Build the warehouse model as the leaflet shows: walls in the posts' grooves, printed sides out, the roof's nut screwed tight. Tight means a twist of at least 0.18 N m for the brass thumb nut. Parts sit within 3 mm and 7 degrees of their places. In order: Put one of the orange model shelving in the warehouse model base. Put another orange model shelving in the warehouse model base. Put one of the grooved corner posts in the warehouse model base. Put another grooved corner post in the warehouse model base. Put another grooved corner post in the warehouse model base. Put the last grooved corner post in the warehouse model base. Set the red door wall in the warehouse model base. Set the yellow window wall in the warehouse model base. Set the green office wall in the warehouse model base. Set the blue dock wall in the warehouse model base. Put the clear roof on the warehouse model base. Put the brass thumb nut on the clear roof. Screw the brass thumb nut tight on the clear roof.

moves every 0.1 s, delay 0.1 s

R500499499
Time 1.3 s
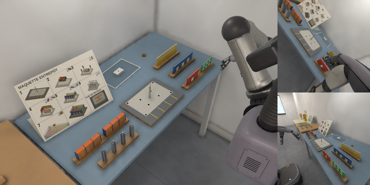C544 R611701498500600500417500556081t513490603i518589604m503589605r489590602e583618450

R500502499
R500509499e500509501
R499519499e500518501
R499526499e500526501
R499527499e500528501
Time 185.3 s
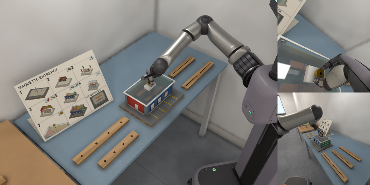C544 R516734516500600499481501598011t513522604i513555604m506537553r492536547e580662536

R500499499501570500500t502514497e466504467
R500499499501564500500
R500499499501543500500
R500499499500522500500
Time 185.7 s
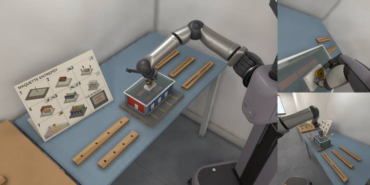C544 R516734516500600499555501584011t512523604i513555605m506537553r492536547e567662524

hold
hold
hold
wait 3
R500499500
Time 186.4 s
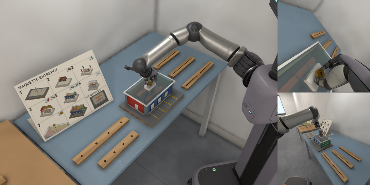C544 R516734516500600499564501577011t512523604i513556605m506537553r492536547e565663522

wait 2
Rt502508498i501493498e499496497
R500499500501497500500t500502500i500498500
R500499500501477500500t500499500i500501500e506486501
R501499500500455500500t500498500i500502500
R501500500500437500500t501497500i500503500
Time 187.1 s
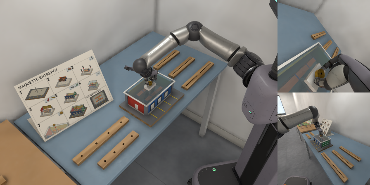C544 R515734516500600500559501581013t512522605i512557605m506537553r492536547e566661522

R502500499500430500500t500494500i500504500m500500501r500500501e534493533
R502499499500427500500t500494499m500499505r500499504
R502499498500427500500i500502500m500500505r500499504
R502499498500427500500t500499500i500501500m500500505r500499505e557535549
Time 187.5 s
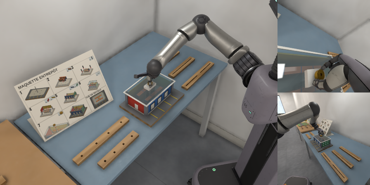C544 R515734516500600499488501599020t512516605i512561605m506537555r492535549e575657531

R502499498500427500500i500501500m500500505r500499504
R501500497500430501500r500499504
R500500496500432501500e556588524
R499501496500434501500e543567511
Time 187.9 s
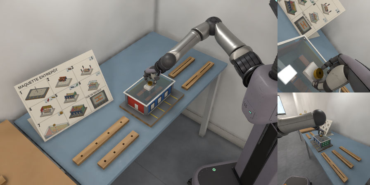C544 R516733517502600499419502558022t512515604i512563605m506537561r492534554e596673547

R499500500501434501500e530537504
R500499503501434502500
R500499502500434502500
R501499500500434501500
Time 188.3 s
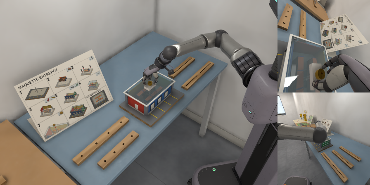C544 R516734516502600500401502486023t512515604i511565605m506537562r492534555e607690549

R502499497500433500500t500501500i502498500
R504499495500431500500t501509498i503488499m500500499r500500499
R507499491499429499500t501519496i504478497m500500497r500500498
R510498488500426498500t502526492i505470493r500500497
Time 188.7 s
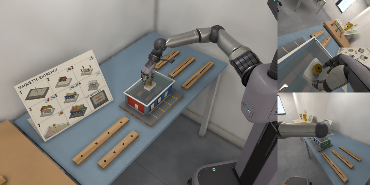C544 R514734519500600501436501423023t513518604i510569605m506537562r492534555e600680548

R515498486500423498500t501517494i505473493m500500497
R508497493499423500500t500483503i500507501m500500502r500500502
R507499496499423498500t506480504i501509502m500500502
R507499498500424498500t508479503i501510501
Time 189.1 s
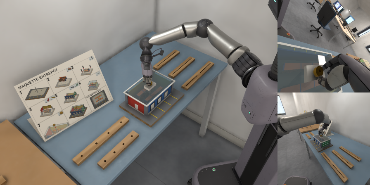C544 R514734516499600502513502401005t507529602i512557604m506537559r492534553e579668537

R503498497500425499500t502492501m500500502
R500499497501431498500t500501500i499500500
R500498498501451498500i499498500
Rt499504500
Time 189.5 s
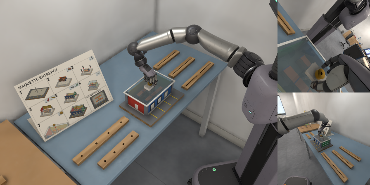C544 R516734516498600500583501444027t514512605i513566605m506537562r492534555e565668523

Ri500498500
R502499500
hold
Rt500501500i500499500
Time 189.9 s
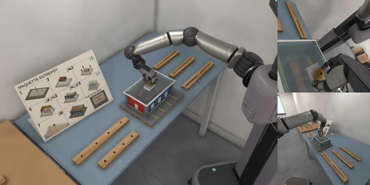C544 R516733516500600500594500465022t513516605i513563605m506537562r492534555e562668520

Rt500505500i500495500
R501499499500501500500i500495500
R501500499500502500500t500505500i500494500
R501500499500503500500t500505500i500494500
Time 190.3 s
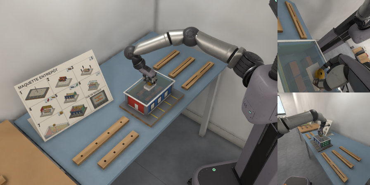C544 R516733516500600500593500464015t513520605i513559605m506537562r492534555e562667520

Rt500505500i500496500
R501499499500503500500t499501499
R501499499500507500500t500505498i501493498m500500499r500500499
R501499499500514500500t501510497i502488497m500500497r500500497
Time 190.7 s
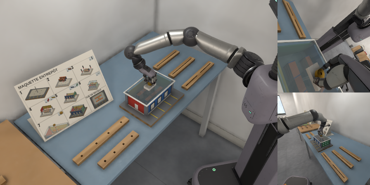C544 R516734516500600500592500461013t513521605i512557606m506537562r492534555e562668520

R501500499500529500500t501513497i502486496
R501499500500546500500t501513497m500500497r500500498
R500499500500560501500m500500497r500500498e531500536
R500499500500568500500t502513497r500500498
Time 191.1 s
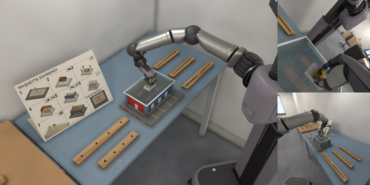C544 R516734516500600501573501431011t512523604i513555605m506537559r492534552e565668524

R500499500500570500500t503513497m500500497r500500498
R501499501500571500500
R501500501500570500500t503511497m500500497r500500498
R502500500500568501500e564531538
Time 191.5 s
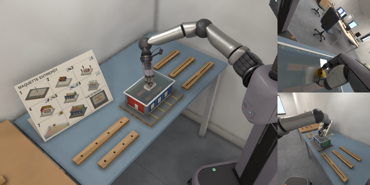C544 R516734516501600502501502400010t512524604i512557606m506537555r492534550e580667537

R501500498499565501500
R500501497499564501500t502509498m500501499r500501498e554563521
R499500497499564501500
R499500499500566501500
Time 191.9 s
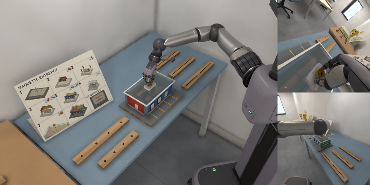C544 R516734515502600500433502426010t512524604i512556606m506537553r492534548e599680548

R500499501501567501500t504511497r500501499
R500499501501568502500t503511497i502486496
R500499501501568502500r500501500
R500499500501569501500
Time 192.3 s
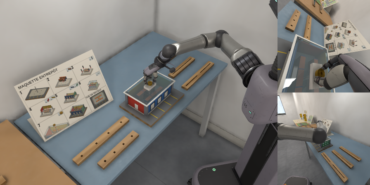C544 R516734515502600499400502492010t513524604i513556606m506538553r492536547e607690549

R500500500501570501500
R500500500502571500500e442430477
R500500501502571500500
R501500500502571500500
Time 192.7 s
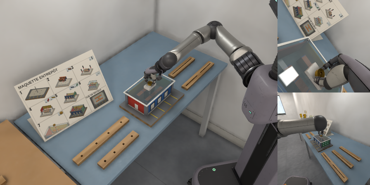C544 R516734516501600498425502566011t513524605i512556606m506538553r492536547e596675547

R501500500502571500500
R501500499502571500500e450483457
R501500499501571500500
R501500498501571500500
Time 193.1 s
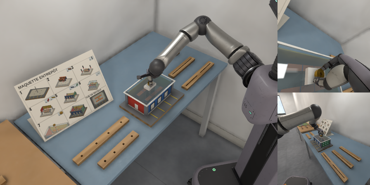C544 R516734516500600499497501600011t514522605i513554605m506538553r492536547e576661533

R501500498501567500500
R500499498500548500500
hold
hold
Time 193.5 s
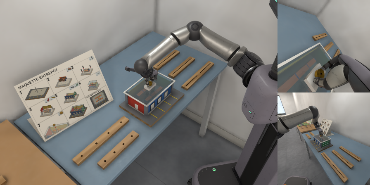C544 R516734516500600500561500579011t513522605i513555605m506538553r492536547e566662523

hold
hold
Rt501511497i501490497
R500499499500496500500t500504499i500496499e501494498
R501499499500477500500t500499500i500501500e507486502
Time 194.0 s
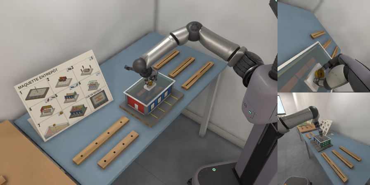C544 R516734516500600499564501577011t513523605i512555606m506538553r492536547e565662522

R501499499500454500500t500497500i500501500
R501499499500437500500t500496500i500502500e526487524
R500499500500429500500t500495500i501503500
R500499499500427501500t500495500i501506500m500499504r500499504
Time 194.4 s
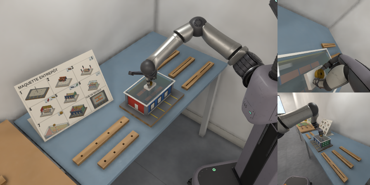C544 R516734516500600499519501598016t513519605i512558606m506538553r492536547e569657524

R501499499500427501500i500505500m500499506r500498505e548513544
R502499497500427500500m500499506r500498506e556534549
R502499498500428500500m499500505r500499504
R501500497500431501500r500500503
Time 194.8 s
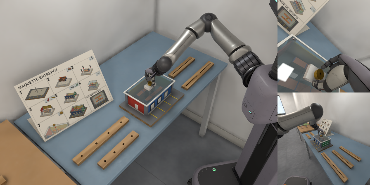C544 R516734516501600499439502580022t513515605i513563606m506536559r492534553e584660538

R500500496500434501500m500500502e556589525
R500501495500436501500r500500501e543571511
R500501500501436501500t499501500m500500501e530538504
R500500502501435501500
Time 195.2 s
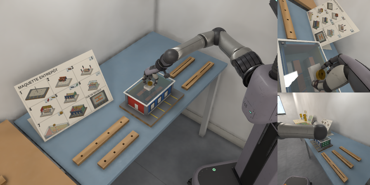C544 R516734515502600499401502516023t513515605i512564606m505536562r492534555e603686549

R500499502500434502500
R500499500500433501500i501496500
R501499498499432501500i502497500
R503499496500432500500t500511498i503487498m500500499
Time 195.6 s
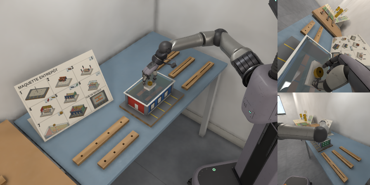C544 R515734517501600501417501445025t513516605i510570606m505536562r492534555e606688549

R506499492500429499500t502523494i505475495m500500497r500500498
R510499489500426499500i505475495
R515498486499423498500t501514495i505474494m500500497r500500497
R509497493498423500500t500482504i500508502m500500503r500500502
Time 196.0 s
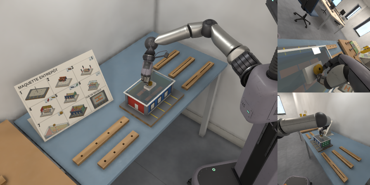C544 R514734516499600502490502401002t508532601i513556604m505536559r492534553e585669541

R507499496499423498500t505479504i500509502m500500502
R507499498500424498500t507479503i500510501
R502499497500425499500t503492500i500504500m500500501
R500499497501429499500t500501500i500499500
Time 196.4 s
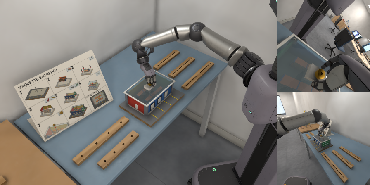C544 R516734516499600500561501421027t513511605i513565606m505536561r492534555e571668530

R500499498501449499500t499504500i500498500
R501498499501472499500t499504500
hold
R502499500
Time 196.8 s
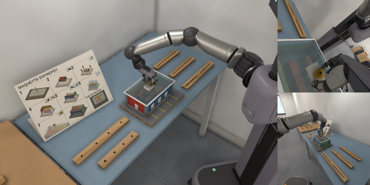C544 R516734516499600500593501464023t513515605i513564605m505536562r492534556e562668520

hold
hold
R501499499500501500500t500505500i500495500
R501499499500502500500
R501499499500503500500t500505500i500495500
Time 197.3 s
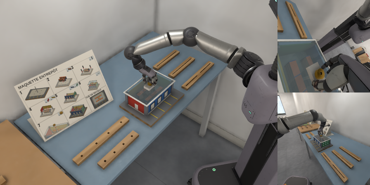C544 R516734516499600500594501465020t513516605i513563605m505536562r492534556e562668520

Rt500505500i500494500
R501499499500503500500t500505500i500494500
R501499499500504500500t500502500i500499500
R501499499500510500500t500505498i501495498
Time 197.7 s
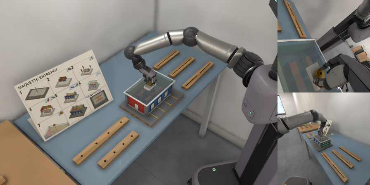C544 R516734516500600500592500462013t513521605i513557606m505536562r492534556e562668520

R501499499500519500500t500510497i501490497m500500498r500500498
R501499499500536500500t501513496i502486496m500500497
R501498499501552500500r500500497
R501498500500564500500m500500497
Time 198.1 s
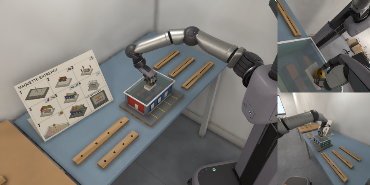C544 R516734516500600500583500445011t512523604i513556605m505536560r492534554e564668522

R501499500500569500500r500500498
R501499500500570500500t503512497m500500497r500500498e555504546
R501499500500570500500
R502499500500569501500t504512497m500500497r500500498
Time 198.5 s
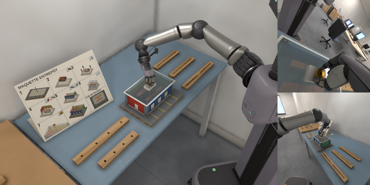C544 R516734516500600502523502403010t511523604i514556605m505536557r492534551e577667535

R502500500499567501500
R501500497499565501500t504510497m500500498r500501498
R500500497499564501500e550563516
R499500497500564501500
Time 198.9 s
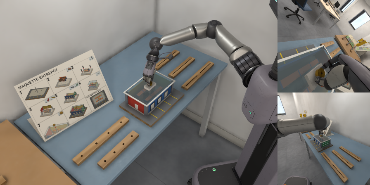C544 R516734516502600501441502419009t511525604i513557605m505536554r492534549e601682549

R500499499501566502500t505511497i501487496m500501499r500501498
R500499500501567501500
R500499500501568502500
R500499500501569501500
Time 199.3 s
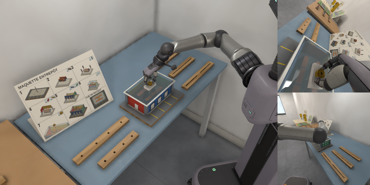C544 R516734515502600500404502472011t512524604i513556605m505537553r492535547e607690549

R500499499501569501500
R500499499501570501500e450433484
R500499500502571501500
R500499501503572501500
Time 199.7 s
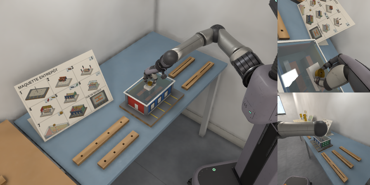C544 R516734515502600498412503548010t513524604i512557605m505537553r492536547e598679548

R500499500503571500500e440457456
R500499499502571500500
R500499499501571500500
R500499499501571500500
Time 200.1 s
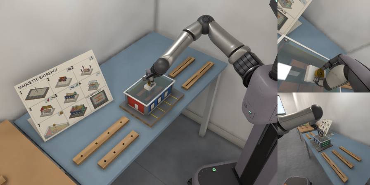C544 R516734516500600499475501597011t514523604i513556605m505537553r492536547e579661535

R500499499501570500500e467505467
R500499499501560500500
R500499499500539500500
hold
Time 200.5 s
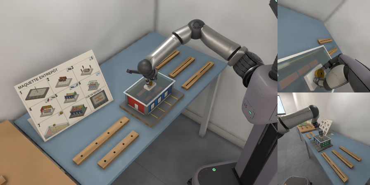C544 R516734516499600500551501586011t514523604i513555605m505537553r492536547e567661524

hold
Rt501512497i502488497r500501500
hold
Rt501510498i502490498
Rt500503499i500496499
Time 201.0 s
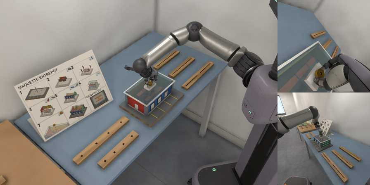C544 R516734516499600499564501577011t513523604i513556605m505537553r492536547e565662522

R500499500500497500500t501499500i500500499r500499500
R500499500500479500500t501498500i500502500
R500499500500457500500t500497500i500503500
R501499500500438500500t500496500i500503500
R502499499501430500500t500495500i500504500m500499504r500499503e533494532
